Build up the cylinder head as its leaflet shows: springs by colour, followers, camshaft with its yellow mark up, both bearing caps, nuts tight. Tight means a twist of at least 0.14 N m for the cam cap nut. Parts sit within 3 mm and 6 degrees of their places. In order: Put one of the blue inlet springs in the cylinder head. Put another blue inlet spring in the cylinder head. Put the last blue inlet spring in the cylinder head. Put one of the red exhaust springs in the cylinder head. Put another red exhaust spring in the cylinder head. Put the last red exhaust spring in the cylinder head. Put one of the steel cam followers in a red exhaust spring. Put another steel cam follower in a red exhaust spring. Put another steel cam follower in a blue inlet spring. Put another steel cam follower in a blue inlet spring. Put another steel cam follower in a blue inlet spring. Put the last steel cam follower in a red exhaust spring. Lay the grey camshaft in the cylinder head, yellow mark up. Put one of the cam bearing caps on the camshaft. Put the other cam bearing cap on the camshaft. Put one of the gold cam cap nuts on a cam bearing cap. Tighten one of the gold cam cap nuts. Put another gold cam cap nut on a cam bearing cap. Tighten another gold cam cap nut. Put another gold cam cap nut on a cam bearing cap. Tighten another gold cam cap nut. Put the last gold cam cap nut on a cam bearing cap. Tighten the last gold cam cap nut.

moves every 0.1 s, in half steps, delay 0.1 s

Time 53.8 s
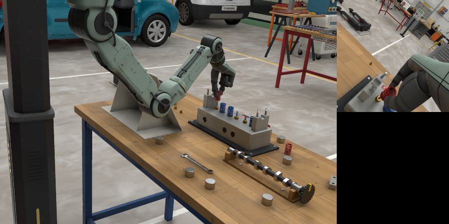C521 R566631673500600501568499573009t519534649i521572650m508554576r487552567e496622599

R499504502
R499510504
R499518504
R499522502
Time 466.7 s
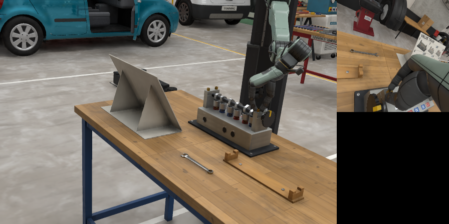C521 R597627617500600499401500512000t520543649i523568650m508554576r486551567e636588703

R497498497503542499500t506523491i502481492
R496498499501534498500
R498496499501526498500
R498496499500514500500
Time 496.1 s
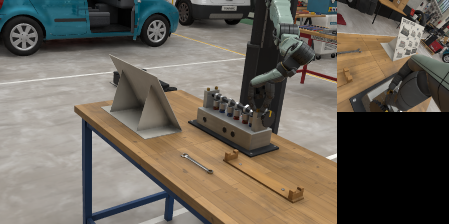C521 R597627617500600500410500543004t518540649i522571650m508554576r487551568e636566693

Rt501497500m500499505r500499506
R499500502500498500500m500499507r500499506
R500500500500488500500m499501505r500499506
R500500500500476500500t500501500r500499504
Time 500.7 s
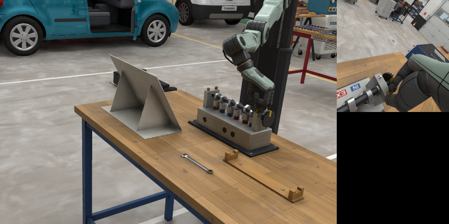C521 R597627616500600500591500458002t520540648i522569650m508553589r487549580e604567702

Rm500500496r500500496
Rt503520493m500500496r500500497
R500498500m500500496r500500497
Rm500500496r500500497
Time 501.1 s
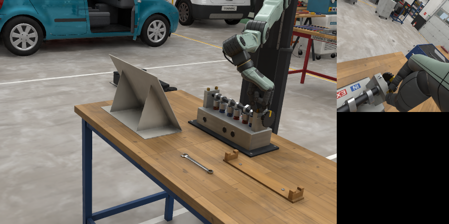C521 R597628616501600500591500458000t519542648i522568649m508553584r487549575e604567702

Rm500500496r500501497
hold
R500498500500504500500m500500497r500501497
R500498500500512500500
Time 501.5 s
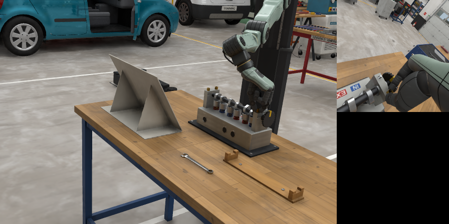C521 R597628616501600500591500458000t519542648i522568649m508553579r487550571e604567702

R500498500500524500500i504481492m500501498r500501498
R500498500500534500500
R500498500500540500500m500501498r499502499
R500498500500546500500
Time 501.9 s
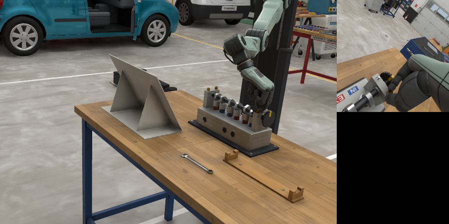C521 R597627615501600500582500443000t519542648i523568649m508553577r487551568e606579706

R500498500500550500500
R500498500500552500500
R500498500500554500500
R502498501500554500500
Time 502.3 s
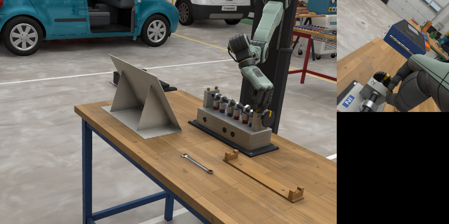C521 R596627616501600500556500417000t519542648i524568649m508554575r486552568e610593714

R502496501499552502500
R500496500499552502500t505521493
R500498500500554500500
R502496501502554501500
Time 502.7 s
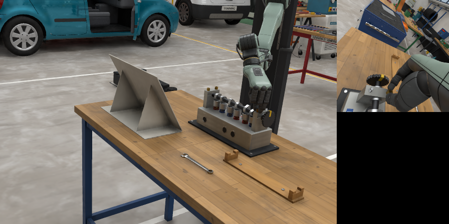C521 R596627616501600500518499402000t519542648i524568649m508554575r486552568e617602719

R503498499502552501500
R503498499499552502500
R502498501499554502500
R503498499502554501500t507521493
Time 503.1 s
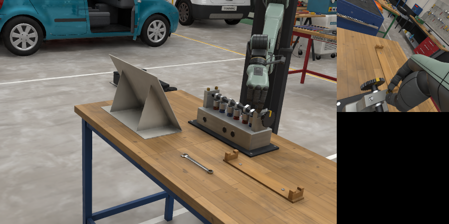C521 R596627616501600499477500403000t518542648i524568649m508554575r486552568e623606721

R503498499502554501500
R503496499501554503500
R503496499501552503500t513521493
R504496499500552500500
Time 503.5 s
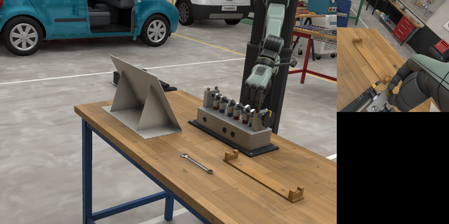C521 R596627617501600499440500420000t513543647i525567649m508554575r486552568e629606719

R504496499500554500500t516521493i500483493
R508496496500554500500t517521493i501482493
R509496493502554501500t507517494i502482492
R510498491502554501500
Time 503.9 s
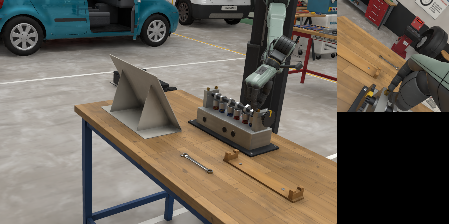C521 R595627618501600499413500450000t514547647i522565649m508554575r486552568e633603715

R510498491502554501500
R508498494502552501500
R508498494500552500500
R509500493500552500500
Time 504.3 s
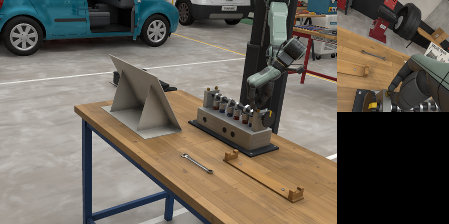C521 R595627618500600499401500489000t510551645i522564648m508554575r486552568e636594707

R511502493503550499500t508504499i502486495
R513502494503546499500t508498502i501491498m500500501r501499501
R513502494503538499500t508493504i500496500m500500503r501499502
R512504496503530499500i501497499m500499504r500498503
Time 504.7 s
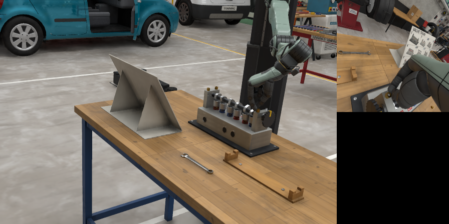C521 R595627618499600499404500528000t512558642i523563648m508554575r486552568e636579698

R510506495501522498500
R508506494501510498500t508491504i500499499m500499504r500499503
Rm500500504r500499503
hold
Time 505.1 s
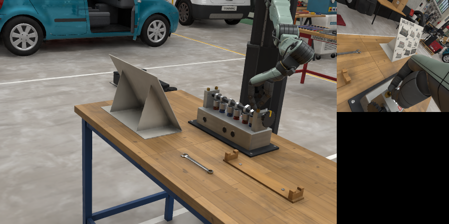C521 R596626618499600499410500544000t512557643i523565649m508553580r486550571e635568693

Rt508492504i501495499m500500502r500500502
Ri501496499
Rt507489504i500499499m500500502r500500502
Rt507484505i499506500m500500504r500499504
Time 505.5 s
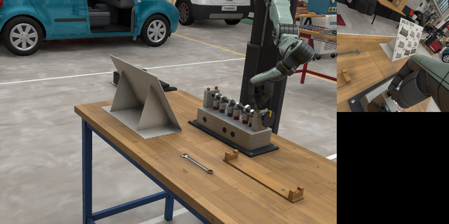C521 R596626618499600499410500544000t512556644i522566650m508553584r486549574e635567693

Rt507481505i499510501m500500506r500499505
Rt508484504i499509501m500499504
Rt505488502m500500502
Rt501496500
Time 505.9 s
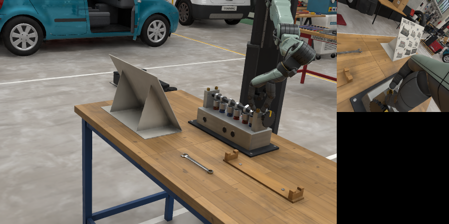C521 R597627617499600499410500543008t520537649i521576650m508552589r486548579e636567693

Rt499500500
hold
hold
Rt500501500
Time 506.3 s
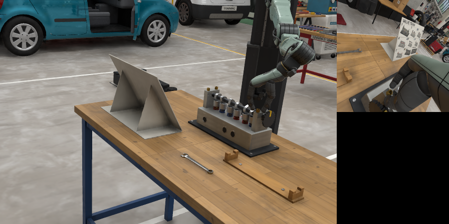C521 R597627617500600499410500543010t520535649i521577650m508552590r486548580e636567693

hold
hold
hold
R500500500500498500500
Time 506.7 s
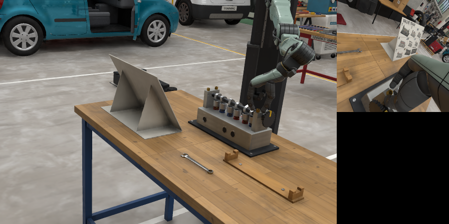C521 R597627617500600500410500543009t520536649i521577650m508552590r486548580e636567693

R501500498500490500500
R500502500500478500500
R499502502500468500500
R499500502500462500500
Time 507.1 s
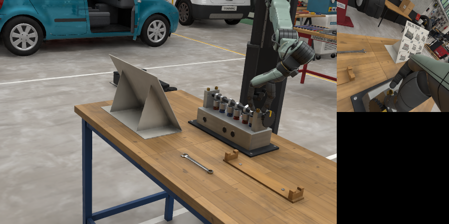C521 R597627617500600500405500532009t520536649i521577650m508553590r486548580e636573695

R500500500500456500500
R500502500500450500500
R498502499499444502500
R498500499499438502500
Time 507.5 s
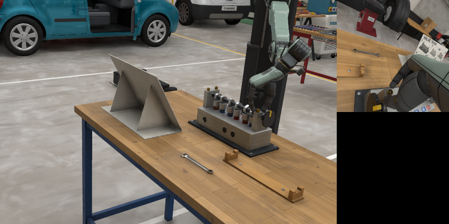C521 R597627617500600500400500497009t520536649i521577650m508553590r486548580e636589703

R500500500500434500500
R500500500498434499500
R497500501498436499500
R498502499501434498500
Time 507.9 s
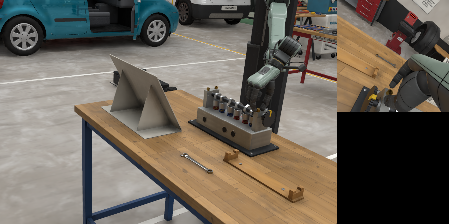C521 R596627617500600500414499450009t520536649i521577650m508553590r486548580e634601713

R498502499501434498500
R500500500498434499500
R500500500499434497500
R500502500501434498500
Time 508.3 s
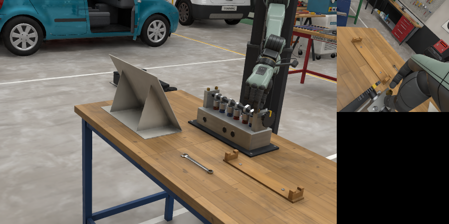C521 R596627617499600500449500414009t520536649i521577650m508553590r486548580e629606719

R499502497499434497500
R501500498499434497500
R500500500501434498500
R500502500501434498500
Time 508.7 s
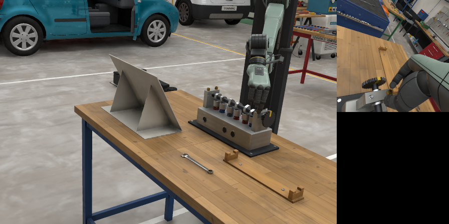C521 R596627616499600500497500400009t520536649i521577650m508553590r486548580e621606721

R500500500501434496500
R500500500501434496500
R501500498501434498500
R500500500501436498500
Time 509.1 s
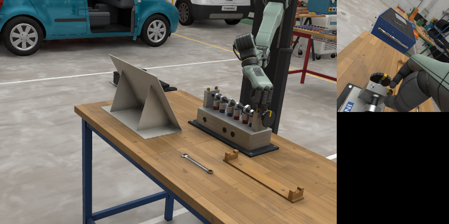C521 R596627616499600500546500411009t520536649i521577650m508553590r486548580e613598716

R502500501501440498500
R500498500501448498500
R500498500501454498500
R500498500501460498500
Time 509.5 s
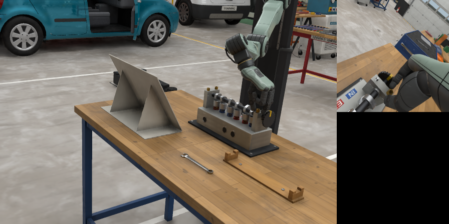C521 R597628616500600500579500439009t520536649i521577650m508553590r486548580e607583709

R500498500500468500500
R499498502500478500500
R501498503500490500500
R500498500
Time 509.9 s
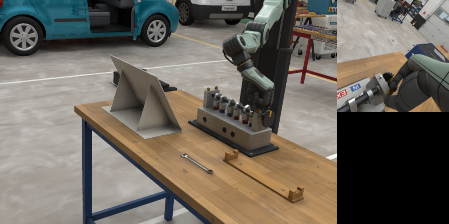C521 R597627616500600500591500458009t520536649i521577650m508553590r486548580e604568702

hold
hold
Rt500504500i500496500
Rt500506500i501494500
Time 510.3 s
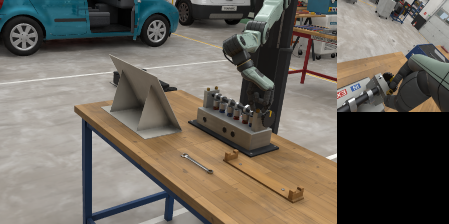C521 R597627616500600500591500458009t520536649i521576650m508553590r486548580e604568702

Ri501494500
Rt500505500i501494500
Rt499500500i500494500
Rt500504499i500496499
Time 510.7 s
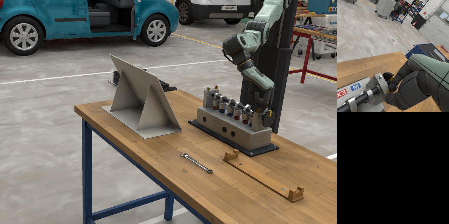C521 R597627616500600500591500458001t520541649i522570651m508553590r486548580e604568702

R500502500t500510497i501491497m500500497r500500498
R498502499t501516495i502487495m500499496r500500496
Rt502517494i503486494m500500496
Rt502517494i503484494m500500496r500500496
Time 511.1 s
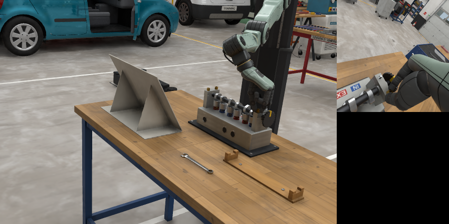C521 R597627616500600500591500458000t520542649i521569650m508552586r486548577e604567702

Rm500500496r500500497
Rt501516495m500500496r500500497
Rm500500496r500501497
hold
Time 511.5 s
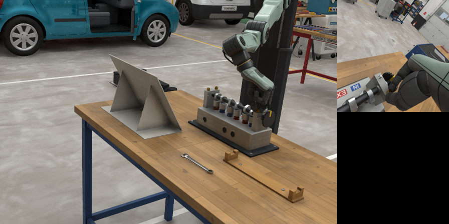C521 R597627616500600500591500458000t520543648i522569650m508552581r486549573e604567702

R500500500500504500500m500500496r500501497
R500500500500512500500
R500500500500522500500m500501497r500501497
R500498500500532500500
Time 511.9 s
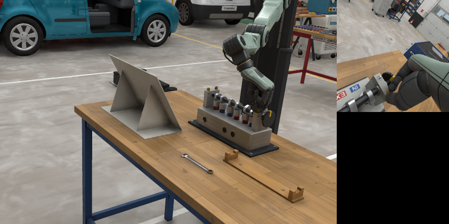C521 R597627616500600500588500452000t519543649i522569650m508553577r486550569e604571703

R498498499500540500500
R498500499500548500500
R498498499500552500500t504516495m500501500r500501500
R498498499500554500500
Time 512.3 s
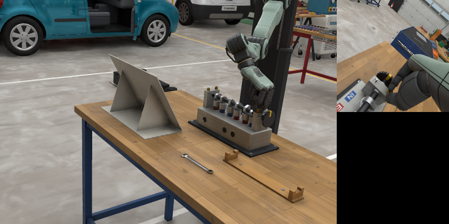C521 R597627616501600500567500426000t519543649i522569650m508554576r486551568e608586710

R498500499500554500500
R500498500499552502500
R500498500499552502500
R500498500500552500500
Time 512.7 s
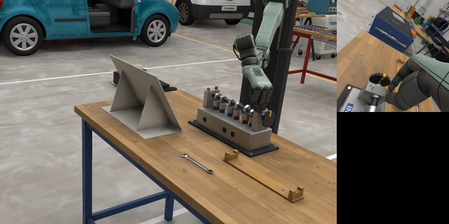C521 R596627616500600500532500405000t520542649i522568650m508554576r486551568e613598717

R500498500500552500500
R500498500500554500500
R500498500500554500500
R500498500501552503500
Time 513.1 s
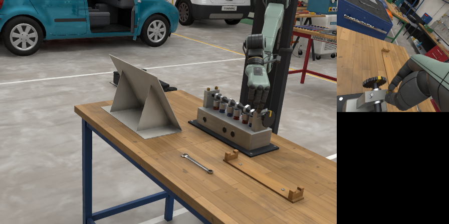C521 R596627616501600500492500400000t520542649i522568650m508554576r486551568e620605721

R500498500501552503500
R500500500502554501500
R500500500500554500500
R498500499499554502500t509517495
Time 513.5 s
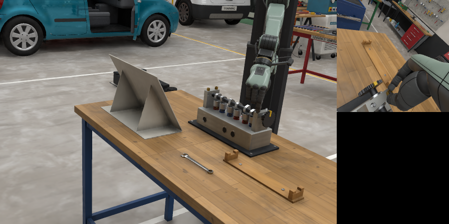C521 R596627616501600500453500412000t514542648i523567650m508554576r486551568e626607721

R500502500501554503500t511518495i501486495
R503500499502554501500t513518495
R505500498500554500500
R508500496500552500500
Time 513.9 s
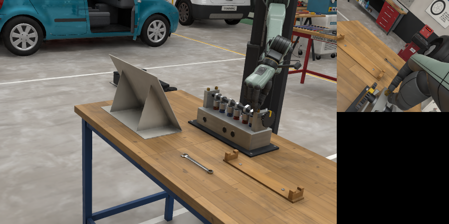C521 R595627617500600500421500438000t513545648i522565649m508554576r486551568e631605717

R508498494500552500500t514515495
R512500491500554500500
R512500491500554500500
R510500491500552500500
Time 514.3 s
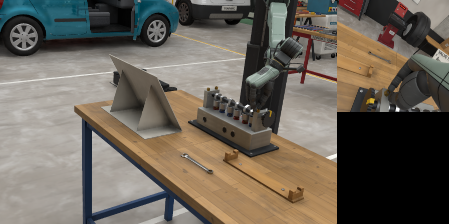C521 R595627618500600499403500475000t513547647i522565649m508554576r486551568e635599711

R508500490500552500500
R506500489501552498500
R504500489501550498500
R504500489501546498500
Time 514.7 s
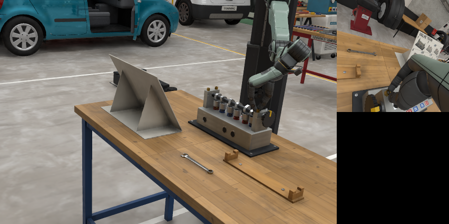C521 R596627619500600499401500515000t513547647i522565649m508554576r486551568e636588703

R504500489500538500500
R502500488500530500500t508513496i502487495
R502500488501522498500
R500500487499512497500
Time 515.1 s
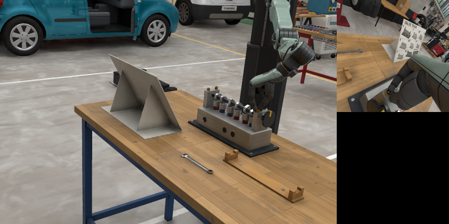C521 R597627619499600500409499541000t512548646i522566650m508554576r486551568e636573695

hold
hold
Rt510510497
Rt510504499i501493497m500499503r500499503
Rt510494502i500503500m500500505r500499506
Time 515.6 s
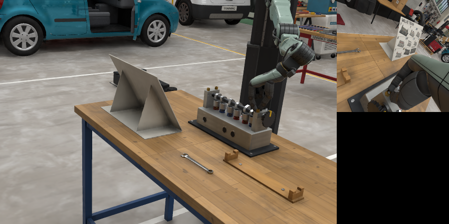C521 R597627618499600500410499544000t510549646i522566650m508554576r486551568e635567693

R501500492t509489502i499509500m499499511r500497511
Rt510488503i499510501
Rt509492501i499508500
Rt502497500i499503500m500500502
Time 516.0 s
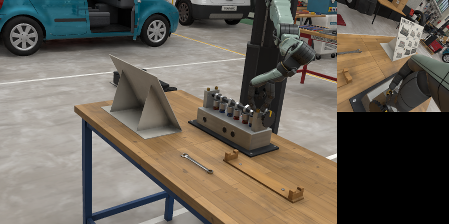C521 R597627617499600499410500544006t518538648i521574650m508553586r486548578e636567693

Rt499500500m500500502
Ri500499500m500499502
Rt499501500
hold
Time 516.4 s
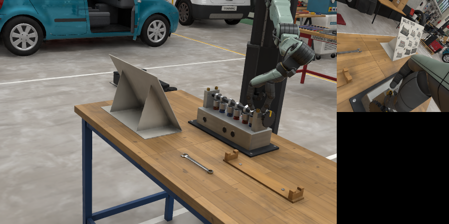C521 R597627617500600499410500544010t520535649i521577650m508553589r486548579e635567693

Rt500501500
hold
hold
R500500500500498500500
